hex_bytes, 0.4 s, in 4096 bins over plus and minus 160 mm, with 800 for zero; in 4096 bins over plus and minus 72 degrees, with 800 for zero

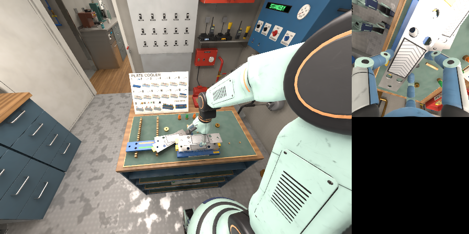R 126 545 338, -1 100 -1, -8 1 100, 69, tips 0 -47 147, 35 21 147, -34 22 146. Base. Head -5 49. Camera 680, 0 75 66, 100 0 0

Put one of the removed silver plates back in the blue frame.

80080484A8008008009D7800800800800800800800800800800800800800800
